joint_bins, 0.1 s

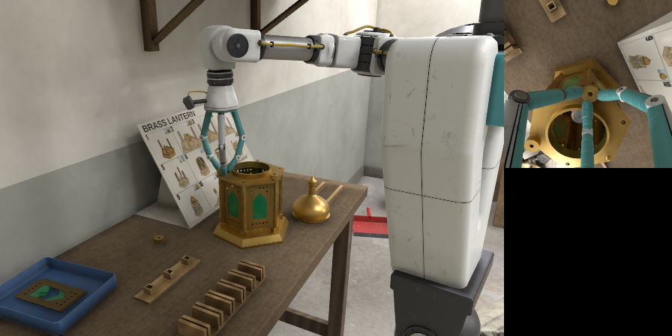R joints 92 48 -85 113 92 -95 114, 552 -191 177, -1 0 -100, 65 -76 -1, 15, tips 0 -14 199, 10 15 199, -9 4 199. Torso joints 353. Base. Camera -82 499 511, 59 -74 -33, -79 -62 -1

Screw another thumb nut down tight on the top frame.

128 127 127 128 127 128 171 1 128 128 128 128 128 128 128 128 128 129 128 128 128
